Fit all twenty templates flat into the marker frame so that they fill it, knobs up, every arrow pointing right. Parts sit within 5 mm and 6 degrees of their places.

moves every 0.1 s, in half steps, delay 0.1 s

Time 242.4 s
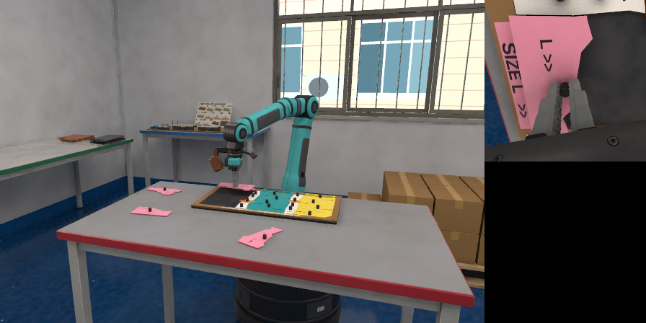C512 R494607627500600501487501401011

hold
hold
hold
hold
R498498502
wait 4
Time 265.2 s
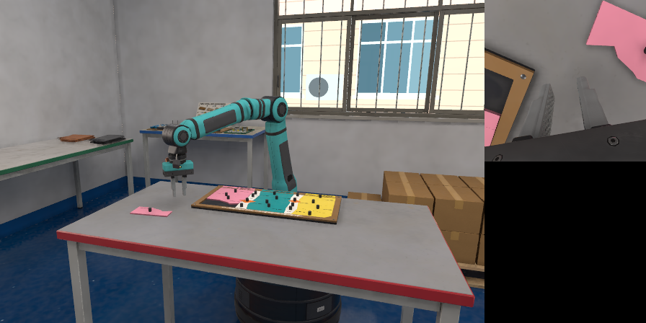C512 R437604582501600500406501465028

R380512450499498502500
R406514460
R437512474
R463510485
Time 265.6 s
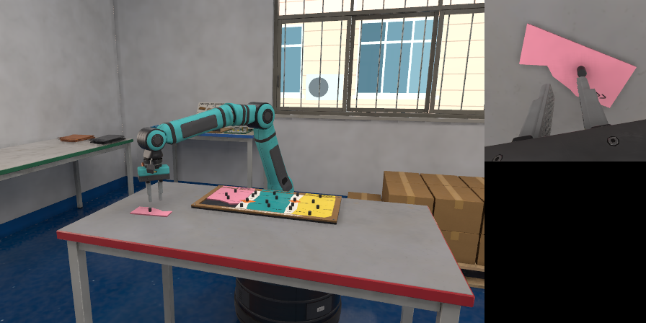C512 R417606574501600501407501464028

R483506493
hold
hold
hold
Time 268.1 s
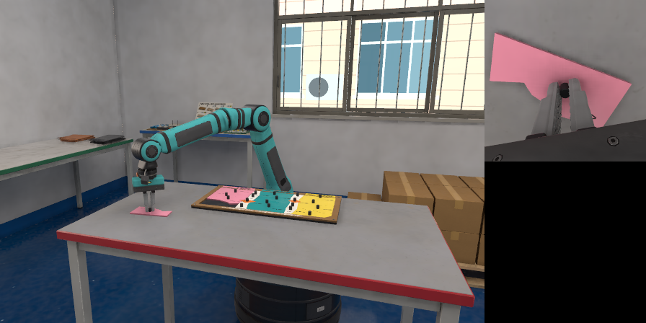C512 R414615572500600500407500464011

R504442501
R515436506
R532450510
R571466521500502500500
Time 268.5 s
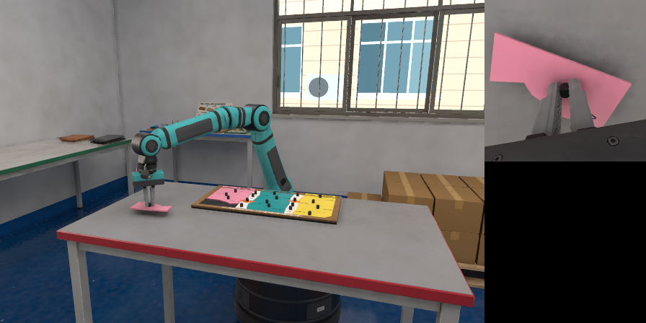C512 R414609572500600500407500464011

R612472533500504500500
R647476542500506500500
R666482548500508500500
R674490549501508498500
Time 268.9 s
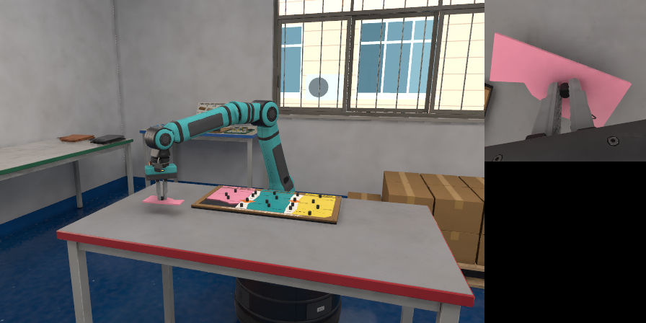C512 R428605576500600500406500465011

R675496552501508498500
R667500549501508498500
R655504547
R630508539501506498500
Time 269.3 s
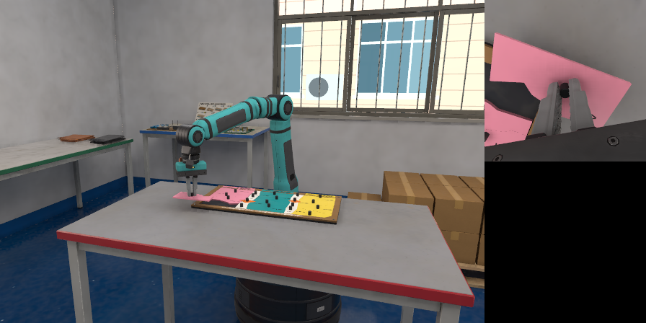C512 R455604584500600500405500470011

R603512532
R571512519
R544510513500502500500
R523508507
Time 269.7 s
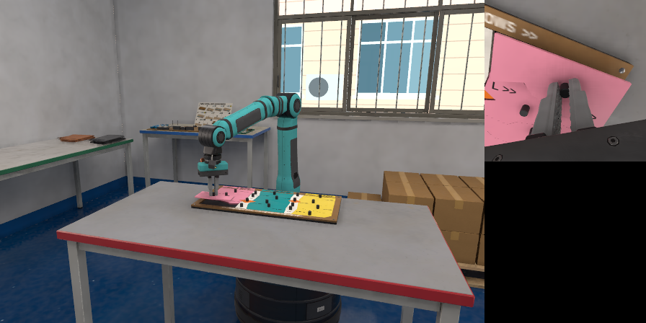C512 R474606590500600500404500472011

R509506505
hold
hold
hold
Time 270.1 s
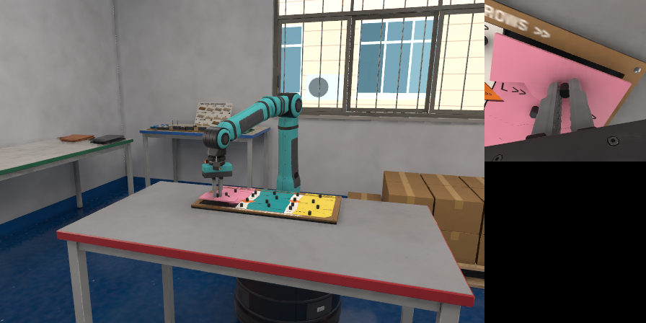C512 R476607590500600500404500473011

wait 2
R502510501
R502520501
R502526501
R502522501
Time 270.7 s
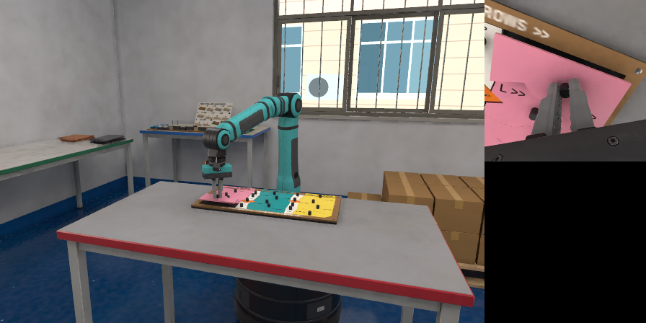C512 R476609590500600501404500473011

R502516501
R502512501
R501508502
R501504502
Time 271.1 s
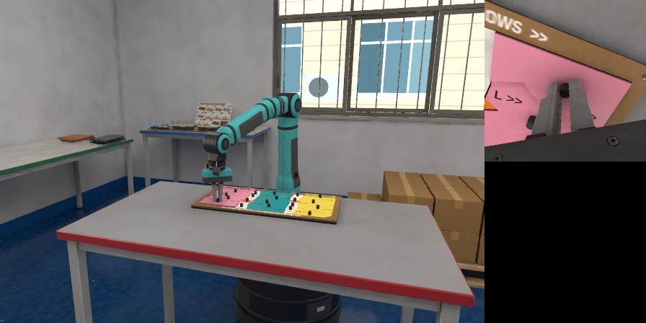C512 R476612590500600501404500473011

hold
hold
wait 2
R502498501500500500517
hold
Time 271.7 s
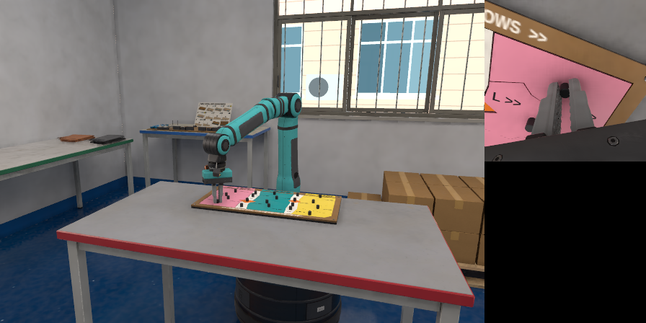C512 R476613590500600500404500473011

hold
hold
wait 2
R501480502500500500540
R501462502500500500540
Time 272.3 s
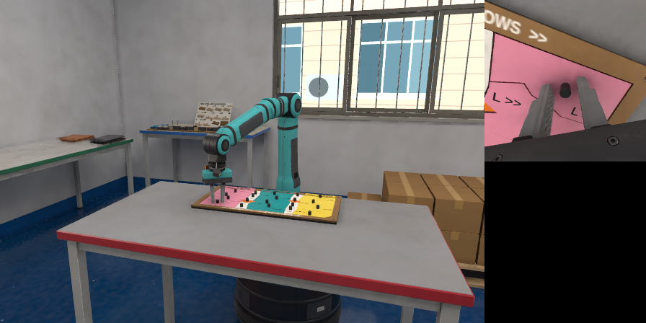C512 R476613590500600501404500473028

R505452504500502500540
R512450503500504500540
R523430507500512500538
R536402512500518500500
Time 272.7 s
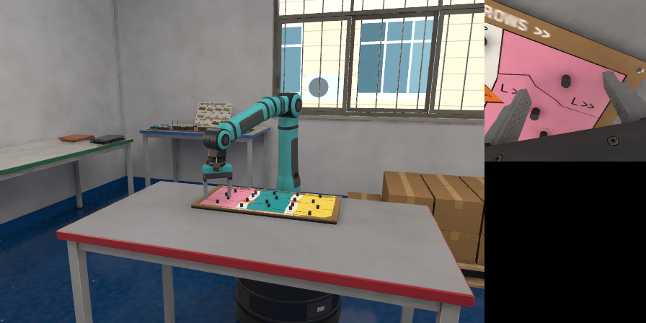C512 R477607590500600501404500474093

R547372516498524499500
R555356519498526500500
R557350519500526500500
R558350519500526500500
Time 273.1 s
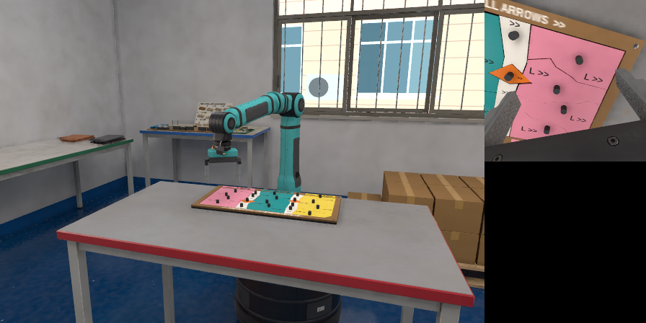C512 R483590592500600500401500485110

R554356516500526500500
R551366516500524500500
R541388514500520498500
R534410512500516498500
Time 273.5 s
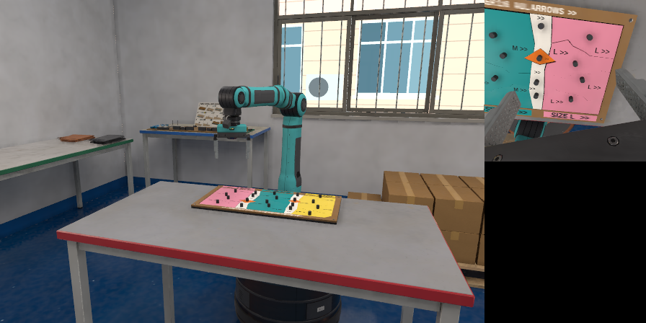C512 R492567595499600500400499499110

R522440510
R514462505500506500500
R508480504
R504492502500502500500
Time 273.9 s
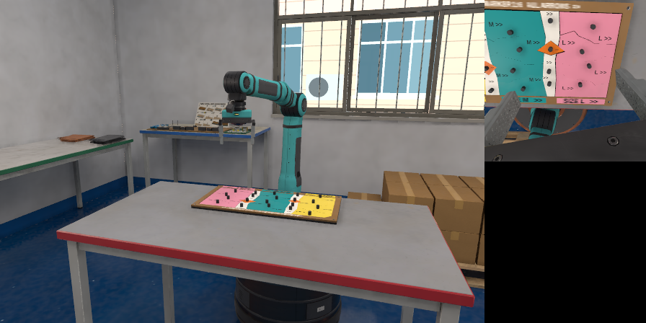C512 R496555596500600500400500506110

hold
R502498502
hold
hold
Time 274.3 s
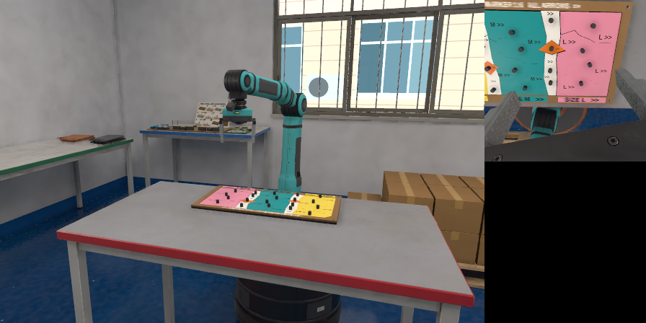C512 R496554596500600500400500507110

hold
hold
hold
hold
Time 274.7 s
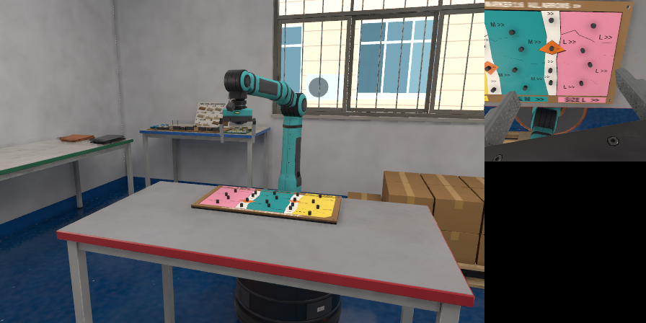C512 R497554596500600500400500507110

hold
hold
hold
hold
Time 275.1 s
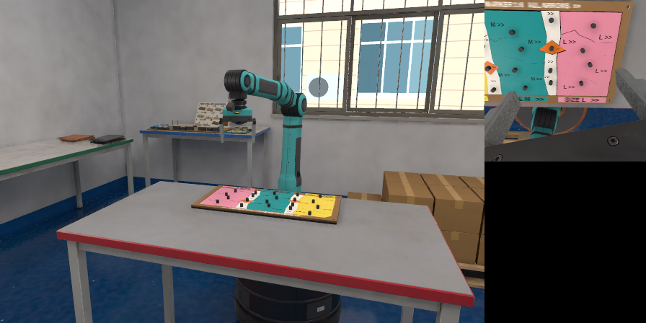C512 R497554596500600500400500507110

done
